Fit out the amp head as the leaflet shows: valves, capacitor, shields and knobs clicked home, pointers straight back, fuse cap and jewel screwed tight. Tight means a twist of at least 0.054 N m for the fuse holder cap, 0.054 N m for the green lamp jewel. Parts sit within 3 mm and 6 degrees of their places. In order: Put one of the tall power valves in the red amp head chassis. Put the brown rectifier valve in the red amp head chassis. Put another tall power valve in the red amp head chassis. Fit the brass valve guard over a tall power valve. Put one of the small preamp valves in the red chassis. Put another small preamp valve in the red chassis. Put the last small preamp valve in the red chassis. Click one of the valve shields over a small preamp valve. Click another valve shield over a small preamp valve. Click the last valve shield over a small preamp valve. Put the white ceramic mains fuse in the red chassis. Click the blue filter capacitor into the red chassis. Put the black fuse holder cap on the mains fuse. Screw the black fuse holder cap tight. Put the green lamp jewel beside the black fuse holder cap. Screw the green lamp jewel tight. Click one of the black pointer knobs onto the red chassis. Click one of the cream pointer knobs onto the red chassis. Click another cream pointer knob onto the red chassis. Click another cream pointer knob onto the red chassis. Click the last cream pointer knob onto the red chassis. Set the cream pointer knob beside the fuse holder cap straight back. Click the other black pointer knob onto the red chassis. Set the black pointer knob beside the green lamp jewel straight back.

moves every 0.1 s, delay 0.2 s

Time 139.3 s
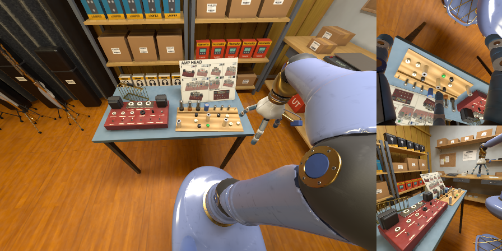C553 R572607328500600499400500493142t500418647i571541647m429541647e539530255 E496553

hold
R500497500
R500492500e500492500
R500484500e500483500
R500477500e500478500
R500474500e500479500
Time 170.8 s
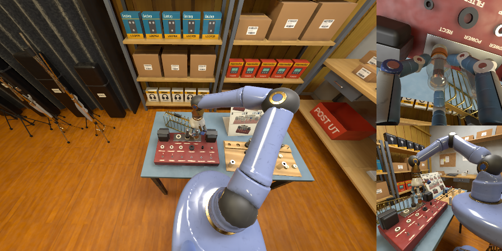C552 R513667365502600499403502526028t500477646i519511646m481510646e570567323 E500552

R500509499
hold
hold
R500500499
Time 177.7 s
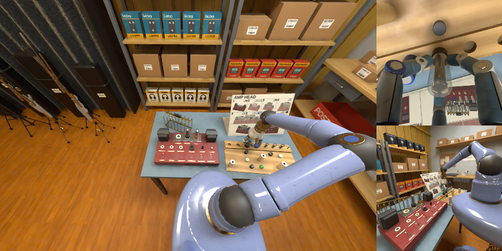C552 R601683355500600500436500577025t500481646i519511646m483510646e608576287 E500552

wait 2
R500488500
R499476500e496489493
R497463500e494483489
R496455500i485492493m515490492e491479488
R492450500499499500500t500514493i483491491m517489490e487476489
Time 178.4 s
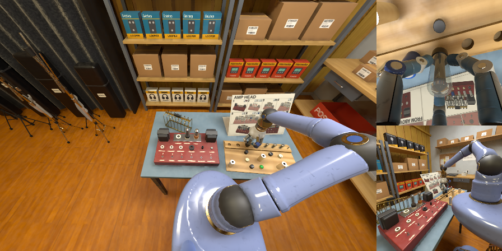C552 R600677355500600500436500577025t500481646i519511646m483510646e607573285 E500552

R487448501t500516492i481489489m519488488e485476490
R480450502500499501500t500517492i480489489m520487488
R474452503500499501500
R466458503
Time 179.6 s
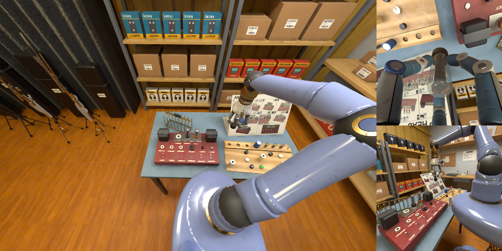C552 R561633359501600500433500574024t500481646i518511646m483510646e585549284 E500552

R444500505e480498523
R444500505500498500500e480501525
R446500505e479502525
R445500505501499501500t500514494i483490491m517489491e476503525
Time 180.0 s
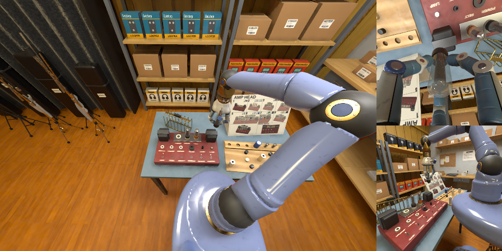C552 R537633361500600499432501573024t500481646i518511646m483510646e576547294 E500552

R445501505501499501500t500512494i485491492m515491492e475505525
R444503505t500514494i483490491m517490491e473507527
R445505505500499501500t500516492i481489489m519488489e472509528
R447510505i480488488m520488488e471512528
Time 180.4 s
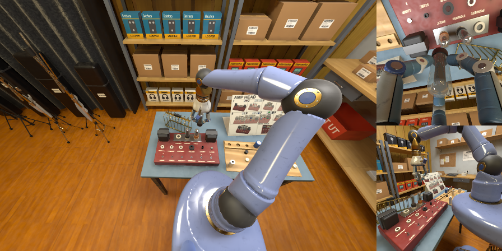C552 R514633363501600500430501572024t500481646i519511646m483510646e565548305 E500552

R450517505e470515527
R460529504501499501500e475517525
R473540503e482519523
R488545502e490519519
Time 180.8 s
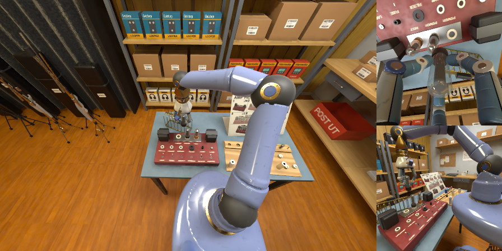C552 R491638365501600499430501571024t500481646i519510646m483510646e552553317 E500552

R497546501e496518516
R501538500
R502527499
R501514499
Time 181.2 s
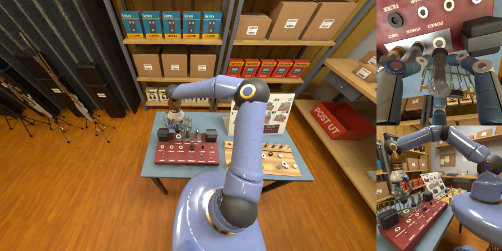C552 R483656366501600499429501571024t500481646i519510646m483510646e546562326 E500552

R501504500
Rt500514494i483491491m517490491
Rt500511495i486493493m514491493
hold
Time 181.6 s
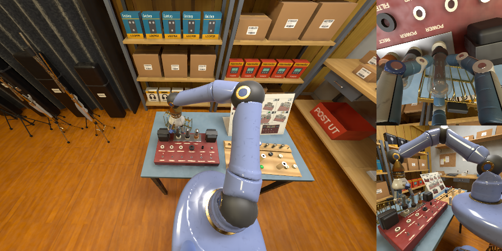C552 R483664366500600500429500571024t500481646i519510646m483510646e546564329 E500552

hold
Ri486492493
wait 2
R500501500
R500503499500500499500
R500505498499500499500
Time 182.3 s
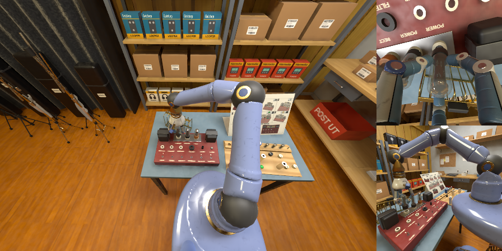C552 R484664366500600500429500571024t500481646i519511646m482510646e546564328 E500552

R500505498499500499500
R501504499
R500503500
R500503501
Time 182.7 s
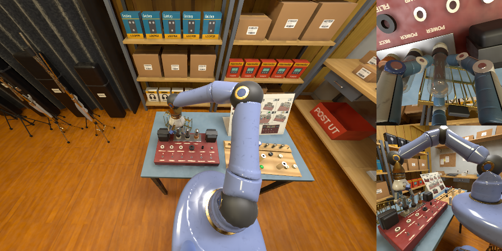C552 R484665365501600499429502571024t500481646i519511646m482510646e545565329 E500552

R499503502
R500503502
R500504500
R500505499
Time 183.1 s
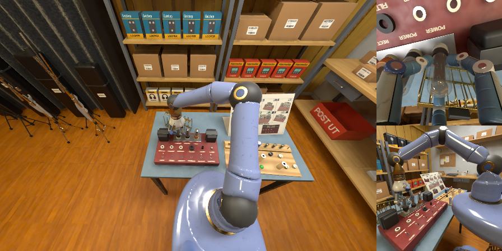C552 R484667366501600499429502571024t500481646i519511646m482510646e545566330 E500552

R500506500t500513494i484491491m517491491
R500507500t500515493i482490490m519490490
R501508500t500516492i480489488m521488488
R501509500i480489489
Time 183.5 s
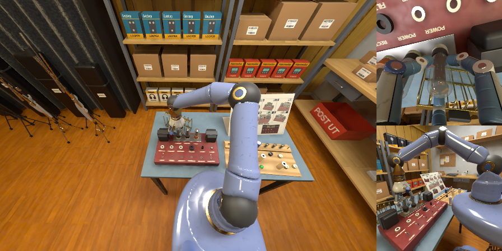C552 R483668366501600499429502571024t500481646i518511645m483510646e544567331 E500552

R500510500
R500509500m520488489
hold
R500500501
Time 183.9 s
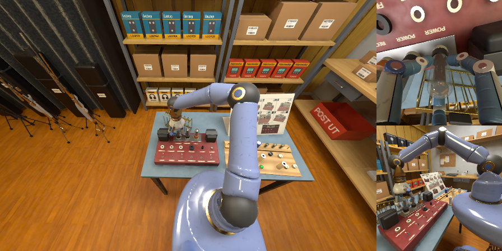C552 R483670366501600499429501571024t500481646i518510645m483510645e544567331 E500552

hold
Rm521488488
hold
hold
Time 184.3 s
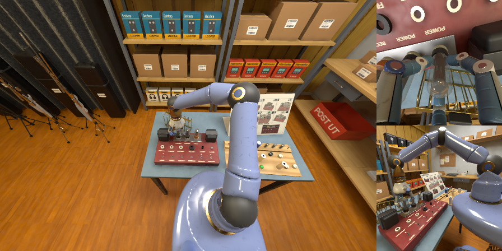C552 R484669366501600499429502571024t500481646i519510645m483509646e544567331 E500552

hold
R500499500
R500497500
Rt500514494i483491492m518490491
Rt500512495i485492493m516491492
Rt500514493i483491491m518490490
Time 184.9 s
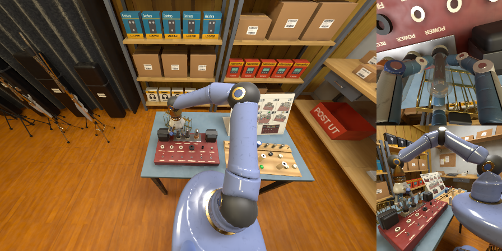C552 R484669366501600499429502571024t500481646i519510646m483510646e544567330 E500552

Rt500516492i481489489m520489488
Rt500513494i484491492m516491491
Rt500504499i495497498m506497498
R500499500t500499500i501500500m499500500
Rt500499500i501501500m499501500
R501498500t500498500i501501500m499501500
R501495500t500498500i502501500m498501500
R500491500t500494500i505503500m495503500
R500483500t500494500i505503500m495503500
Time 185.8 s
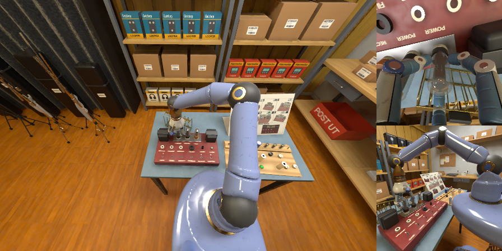C552 R484669366501600499429502571029t500478647i521512646m481511647e544567330 E500552

R500474500i503502500m496503500
R500462500500501499500i500501500
R499456503500505500500e502485488
R499462517500517500500e498493495
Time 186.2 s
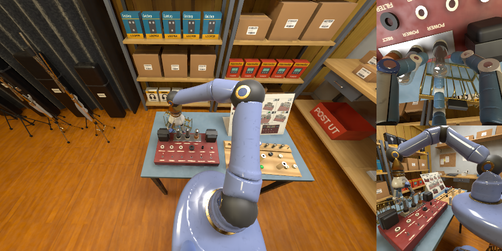C552 R484660366501600499429501571041t500472647i526514646m476514647e545563328 E500552

R499473532499530500500
R497486539500537500500
R497494538501539500500
R498498536501538500500
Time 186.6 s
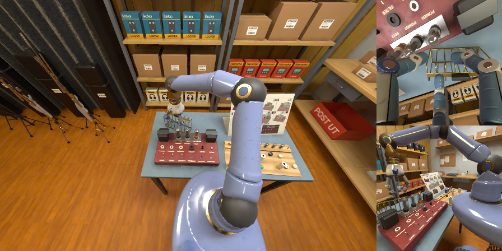C552 R483645375501600498454502589041t500471647i525515646m475515647e543560325 E500552

R498502537501538500500
R497507539501538500500e481524515
R498511536502535500500e482527516
R499516528502527500500
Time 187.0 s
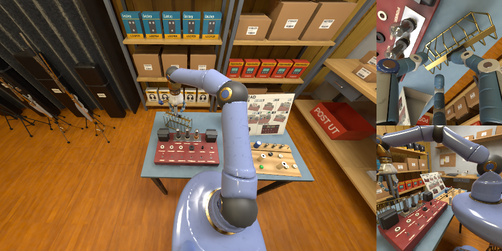C552 R482645391500600498509502600041t500471647i525515646m475515647e534566330 E500552

R499519517501517500500
R499513508501508500500
R500505502
hold
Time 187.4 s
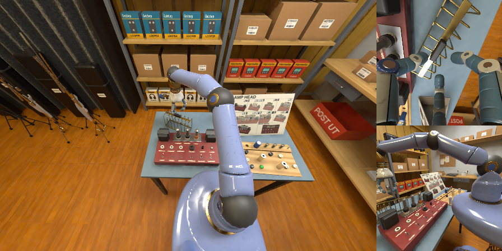C552 R481651401500600498542502591041t500471647i525515646m475515647e528576336 E500552

hold
R500509500
R501517500501500500500
R501521500
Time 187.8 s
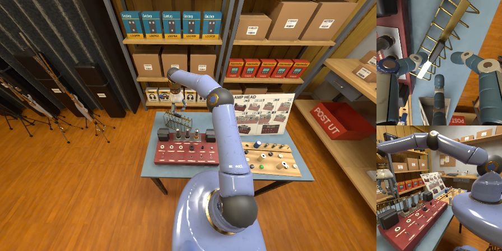C552 R481652401500600499543501590041t500471647i525515646m475515647e528576336 E500552

R500520500
R500518500
R500514500
R500507500
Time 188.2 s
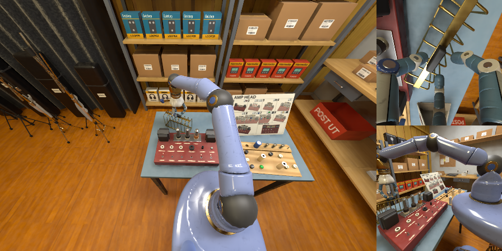C552 R481661401500600500543500590041t500471647i525515646m475515647e528579337 E500552

hold
hold
Rt500503500i499499500m502498500
Rt500505500i497498500m504497500
Rt500505500i497498500m504497500
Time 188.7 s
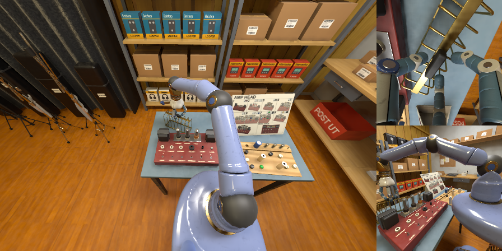C552 R481664401500600500543500590041t500472647i525515646m475515647e528580338 E500552

Rt500505500i497498500m505498500
Rt500505500i497498500m505498500
Rt500505500i497498500m505498500
Rt500500499i496498501m504497500
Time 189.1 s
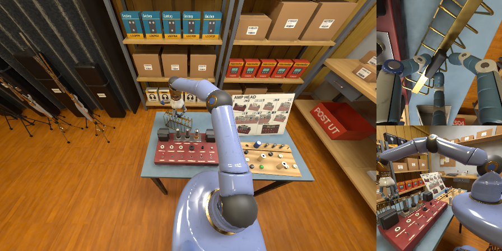C552 R481664401500600500543500590030t500478647i522513646m480511647e528580338 E500552

Rt500499500m504497500
Ri496497500m504497500
Ri495497500m505497500
Ri495497500m505497500
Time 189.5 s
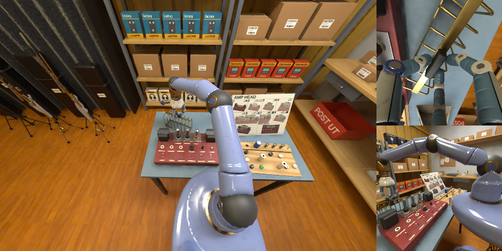C552 R481664401500600500543500590023t500478647i518511647m485508647e528580338 E500552

Ri495497500m505497500
Ri495497499m501499499
Ri495497499
Ri495497499
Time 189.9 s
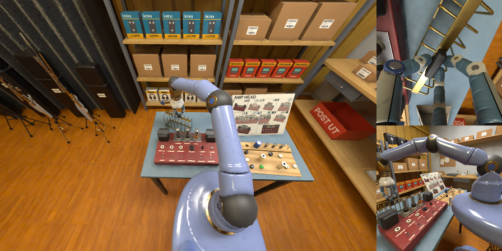C552 R481664401500600500543500590016t500478647i512507647m490506647e528580338 E500552

Ri495497500
hold
Ri495496499
Rt500513494i485490489m514492491
Rt500525487i473483476m527484479
